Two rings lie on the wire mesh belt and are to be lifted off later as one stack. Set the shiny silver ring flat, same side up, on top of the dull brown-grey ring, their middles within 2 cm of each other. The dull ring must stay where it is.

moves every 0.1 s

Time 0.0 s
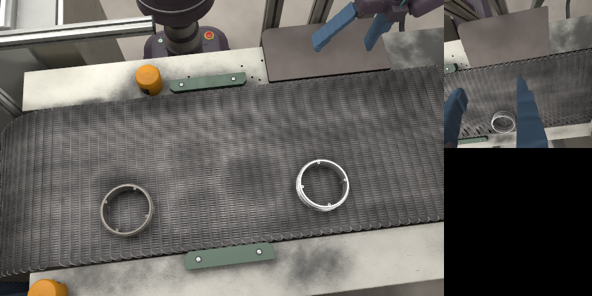C570 R583703391499600500599501512116e533625418

R499498501500500500494
R497500495499499500500e501498500
R494504488498497500479e501494500
R491507479497493499500e499490499
R489509470495489499471e497492498
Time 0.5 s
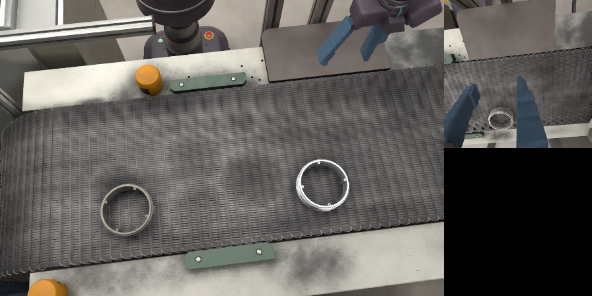C570 R580706383500600498598500520089e533622417

R487511466493487498500e491498495
R488511466492486498472
R487511466491485497500
R489510468492484496481
R489508469492485496500
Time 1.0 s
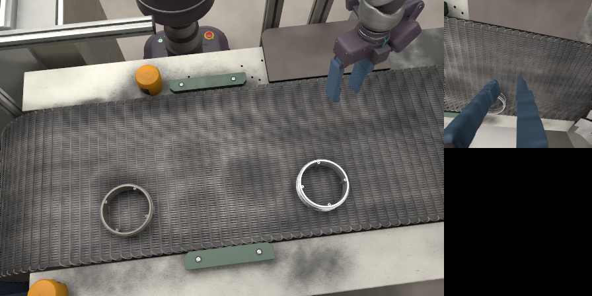C570 R575713365507599487589500546042e526624413

R490509469492485496496
R490510470492484495500
R490509469493484494500
R490509468493485494500
R490510467494485494500
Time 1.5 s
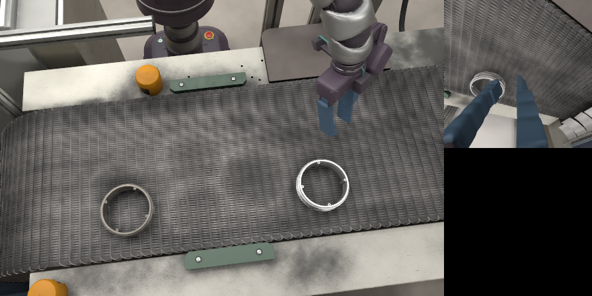C570 R570720347520596480571500570040e515629405

R491509468494487494500
R490510470495489495500
R492509476497491496500
R493506482498494496500
R495503489
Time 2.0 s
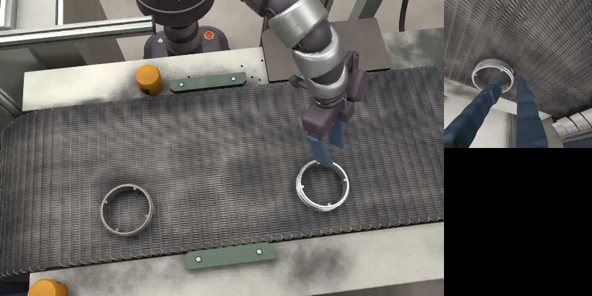C570 R566725334530593479559500581040e504640394

R497499496
hold
R499498501499500500500
hold
R500503499
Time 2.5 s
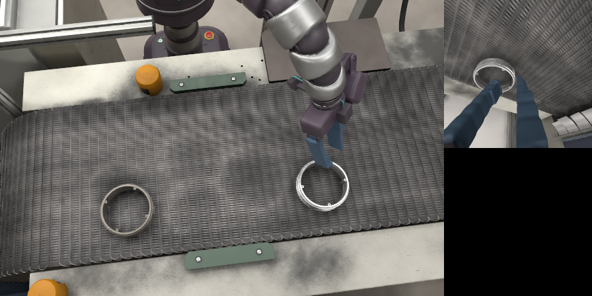C570 R566725333530593478559500581040e504641393

R503510495
R506518493
R507524494
R508522494
R507519495
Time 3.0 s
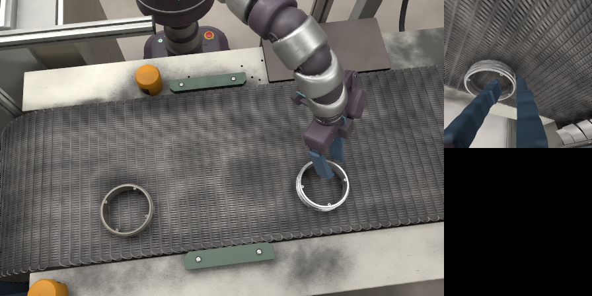C570 R570737329530593479558500581040e507652389

R506516497
R504511497499500499482
R501506498
R498501497
R497498497
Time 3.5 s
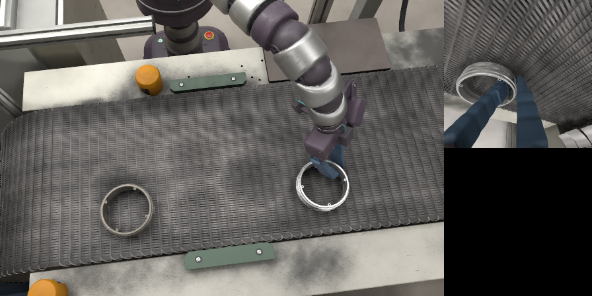C570 R571742327530593478558500581022e509659388

hold
R499497500
R499497500500500500478
hold
R499498501
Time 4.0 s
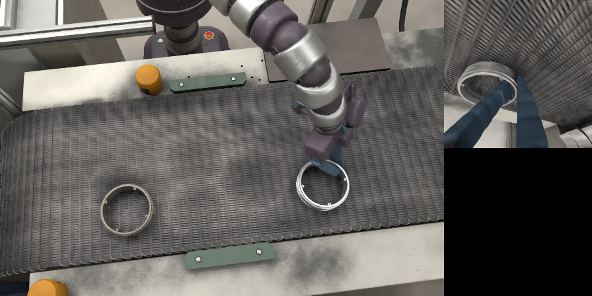C570 R571742327530593479558500581010e509659388

hold
hold
hold
R499496500
R498491500
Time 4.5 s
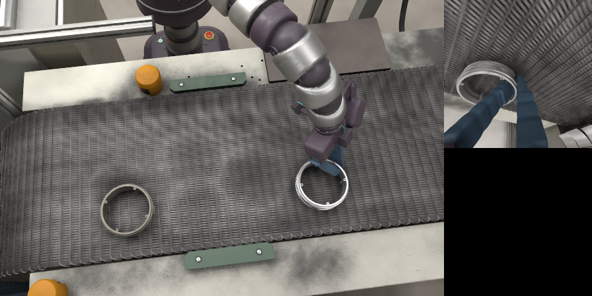C570 R571742327531593479558499581010e509660387

R498485501
R497479501
R495474500
R491473500
R488475501
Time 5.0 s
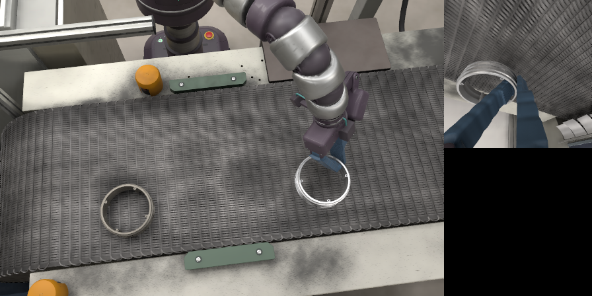C570 R568731326531593478559500581010e506652388

R487479500
R488483499
R492491500
R497496501
hold
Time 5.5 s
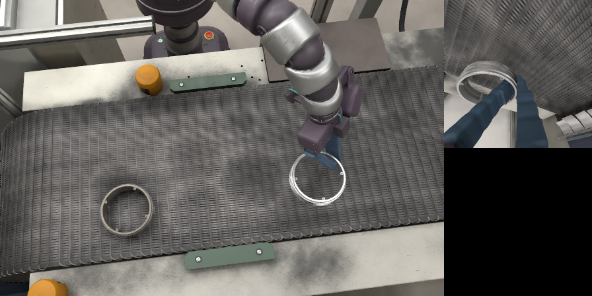C570 R564726326531593479558499581010e503648388

hold
hold
hold
R498496501499500500500
R498495501
hold
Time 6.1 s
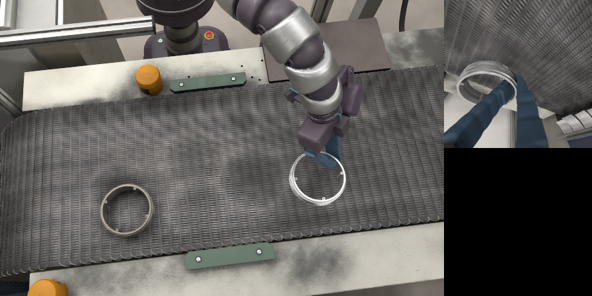C570 R564725326531593478558500581010e502647388

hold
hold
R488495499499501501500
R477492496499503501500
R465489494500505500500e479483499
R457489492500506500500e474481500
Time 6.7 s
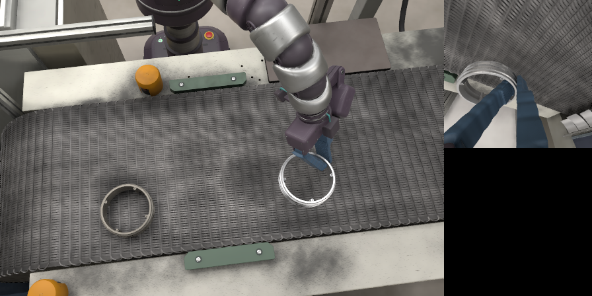C570 R556724324529593477562500579010e497642389

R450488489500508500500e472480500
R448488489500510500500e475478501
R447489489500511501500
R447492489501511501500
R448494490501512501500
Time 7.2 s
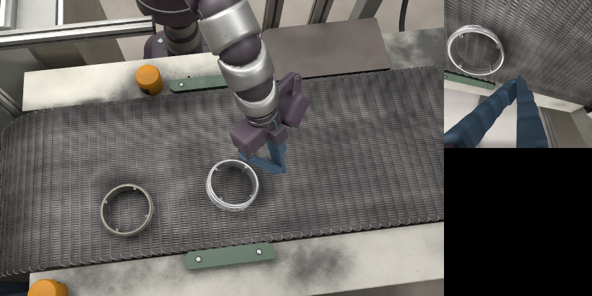C570 R528719317526592471575500566000e481631390

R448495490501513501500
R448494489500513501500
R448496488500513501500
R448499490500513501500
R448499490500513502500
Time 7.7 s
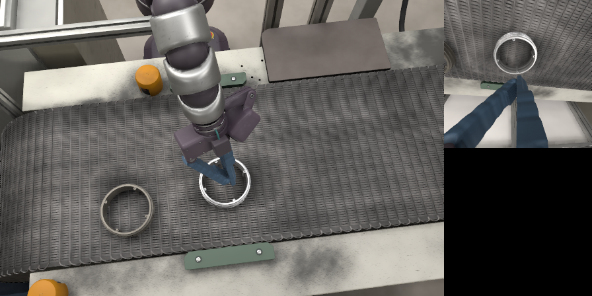C570 R499718310519592467589499546000e470625390

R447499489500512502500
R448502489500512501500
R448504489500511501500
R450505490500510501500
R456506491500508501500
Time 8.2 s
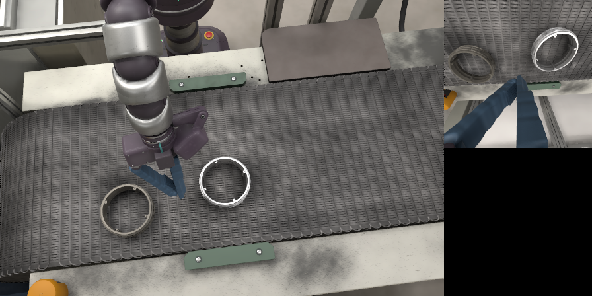C570 R471720303511593464597499526000e456626386

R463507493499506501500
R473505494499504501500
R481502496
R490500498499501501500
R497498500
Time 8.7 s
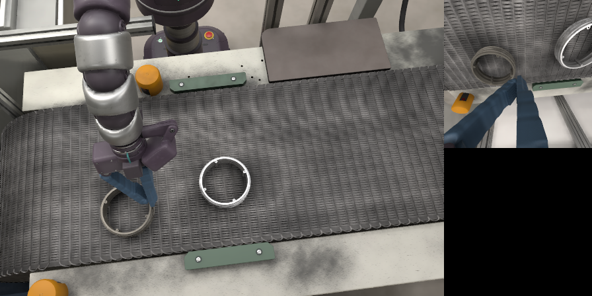C570 R457723299508593464598500520000e448629384

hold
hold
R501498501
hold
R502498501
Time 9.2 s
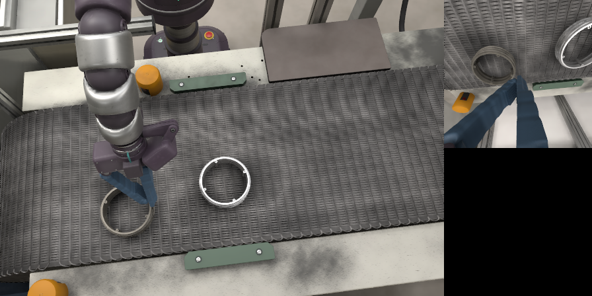C570 R457723299507593463598500519000e449629384

R502498501
hold
R501498501
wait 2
R510498504500502500514
R521499507500504500516
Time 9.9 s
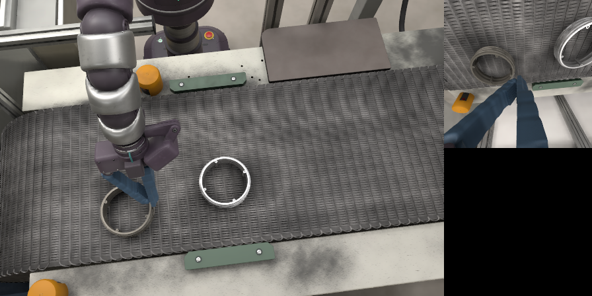C570 R459723300507593463598500518000e450628384

R534500510500507500500
R541501514501509500518
R547501515501512500500
R550501515500514500514
R551501515500515500500
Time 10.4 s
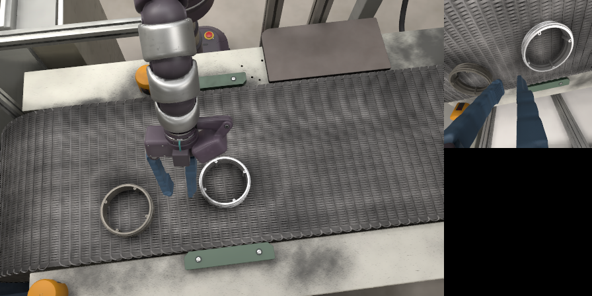C570 R482724306500593462600500499040e472626389

R550500515500516500500
R550501515500515500500
R548501514500514500500
R543501512501511500500
R536502512501508499500
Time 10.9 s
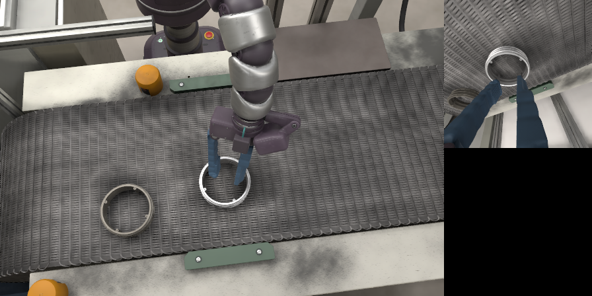C570 R508725314489593464596501472040e493631392

R526500509500505499500
R518499506500503499500
R509499503
hold
hold
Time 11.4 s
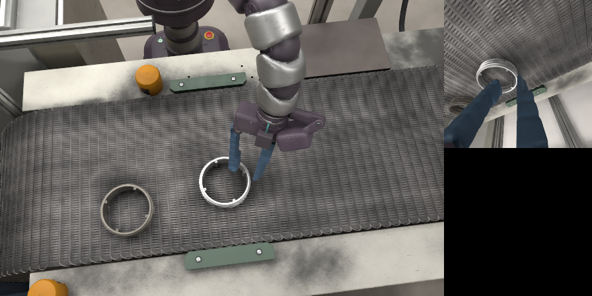C570 R517726316487593465594500466040e499634393

hold
hold
hold
hold
R498499501
hold
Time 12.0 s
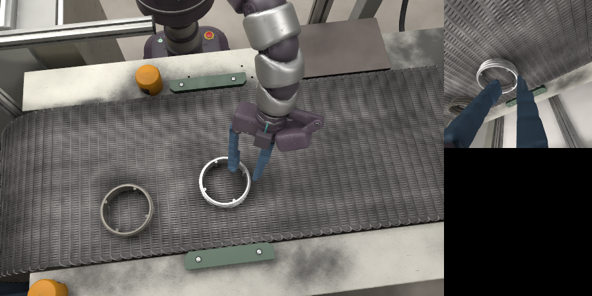C570 R516726316488593465594500466040e499634393

R499498501
hold
hold
R499505497
R499513492
R499520490
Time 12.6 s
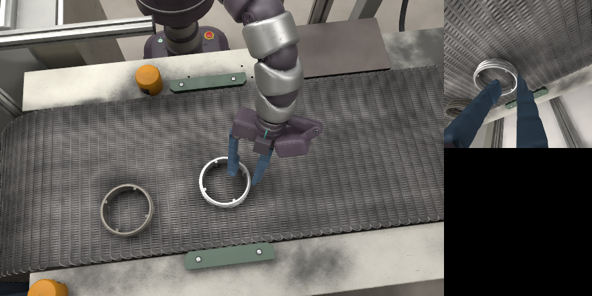C570 R516730314487593466594500466040e498638391

R498521490
R497520491
R496516492
R497514495
R498510497499500500482
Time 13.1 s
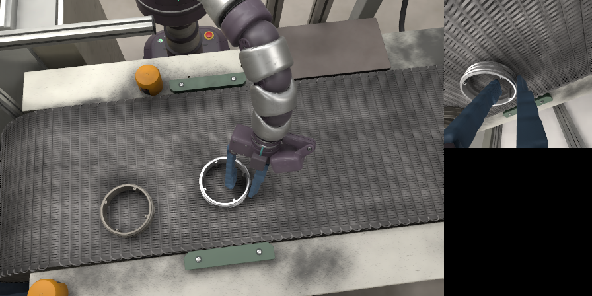C570 R515741310487593466594500466040e497649386

R497503500
R495499502
hold
R498498502
R499498501
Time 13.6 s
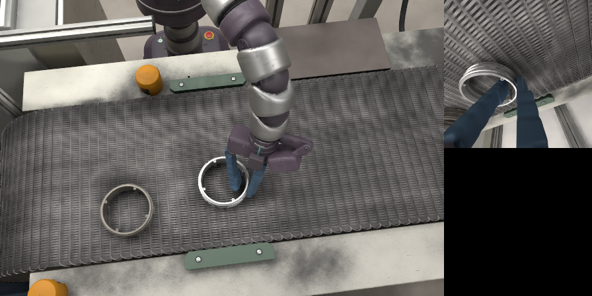C570 R514742310487593465594500466022e497648386

R499498501500500500478
hold
hold
hold
hold
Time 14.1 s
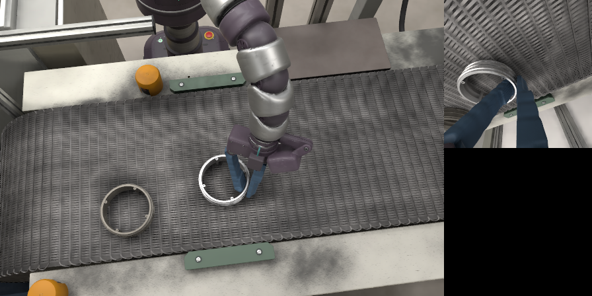C570 R514742310487593465594500466010e497648386

hold
R499495501
R499490501
R498483500
R497478500
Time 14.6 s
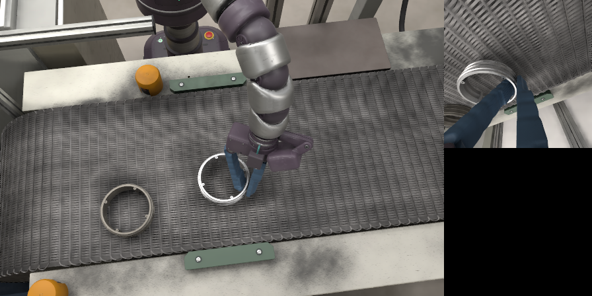C570 R513737310488593465594500466010e496646387

R494474499
R490472498
R488474497
R489480497
R491488498
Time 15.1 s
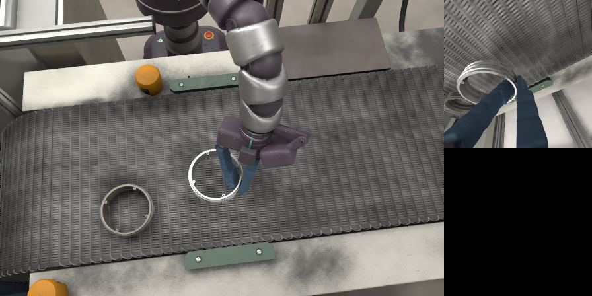C570 R508725308488593465594500466010e493638387

hold
hold
hold
hold
R491495499
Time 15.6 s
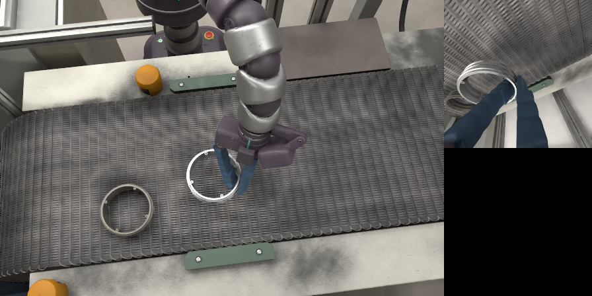C570 R508725308488593465594500466010e492637387

R482492496
R472490492
R464489489
R458489488500499501500
R456489488
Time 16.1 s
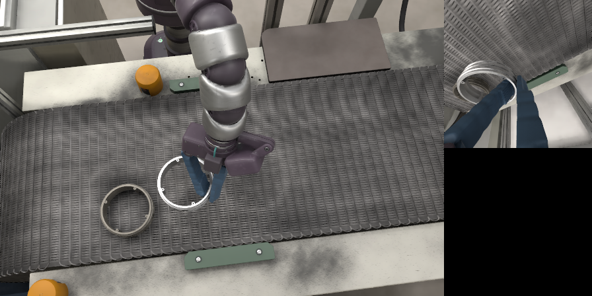C570 R489721302488593465595500467010e482634384

R454491487
R454494486e469508490
R455497486e469511490
R457500488e471511491
R463502490e476511493
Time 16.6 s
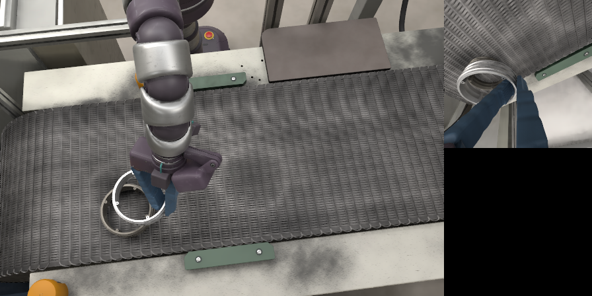C570 R465721294488593465594500467010e465636379

R468501491499500501500e480512494
R477502494e487511495
R484503497
R493501500
hold
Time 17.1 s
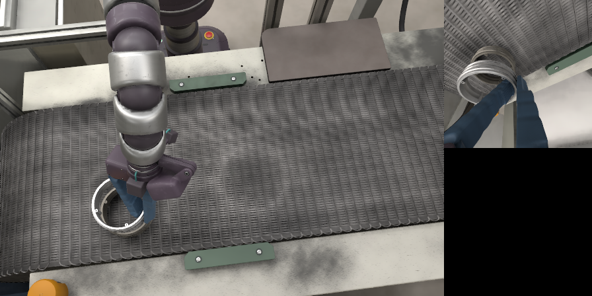C570 R456723291488593465595500467010e458640376

R500498502
hold
hold
hold
R501497501
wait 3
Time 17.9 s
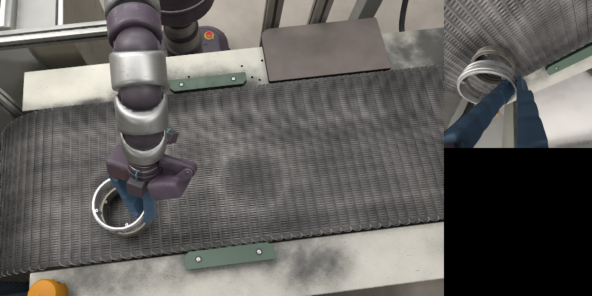C570 R456722291488593465595500467010e458640376

R499504502
R498510502
R498513501
R499512501
R500510501
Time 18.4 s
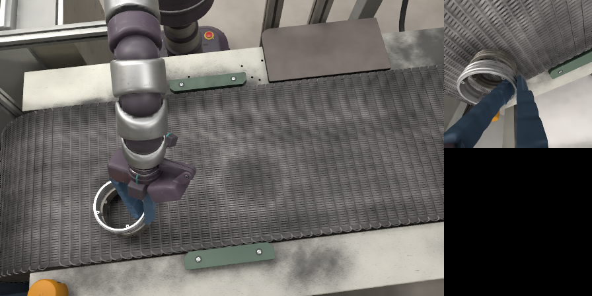C570 R455729291488593465595500467010e457643376

R500508501
R500505501
R501503501
R500501501
R500501501
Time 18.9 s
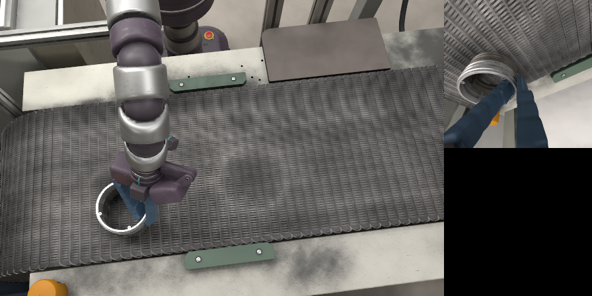C570 R455733291487593465594500467010e458645375

hold
hold
R500502501500500500525
hold
hold
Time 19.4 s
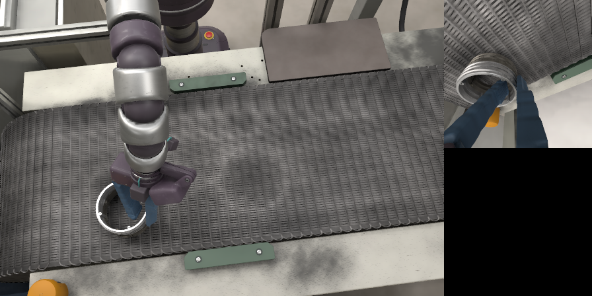C570 R455734291488593465594500467033e457646375

hold
hold
R501497501
R502496501
R504495500
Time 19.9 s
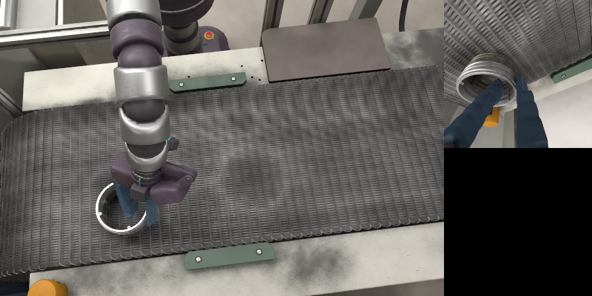C570 R455733291488593465594500467035e458646375

R504490502
R503483506
R503473510
R505466514
R506462515500500500540
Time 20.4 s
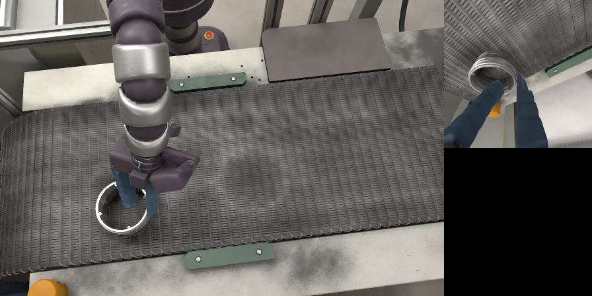C570 R457720295488592463594500467035e460634379

R506463515501500500540
R505468513502500500540
R505474510502500500540
R504482507501500500540
R502492504501500500526
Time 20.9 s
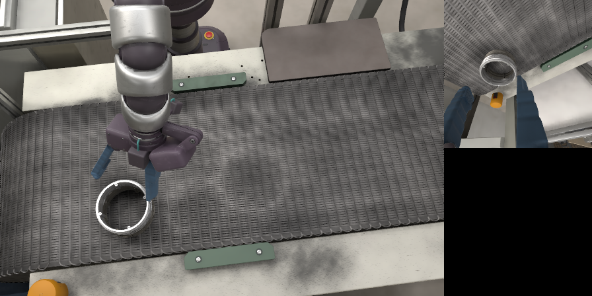C570 R459707300488592464594500467114e462620386

hold
hold
R501498501
hold
hold
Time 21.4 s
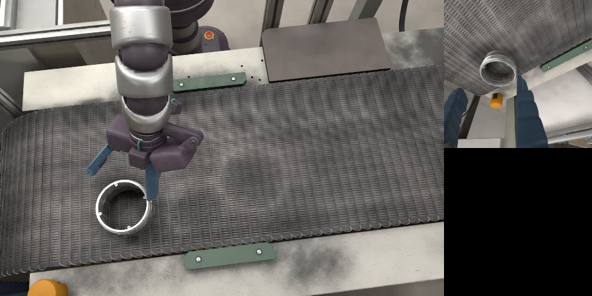C570 R459707300488593465594500467116e462621385

hold
hold
hold
hold
hold
